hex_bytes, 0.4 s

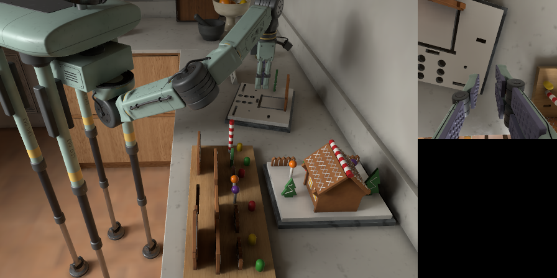R 177 505 1027, 0 100 -1, 0 -1 -100, 21. Base. Camera 682, 0 59 81, 100 0 0

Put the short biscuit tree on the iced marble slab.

637C747A682480AE8ED26800800800
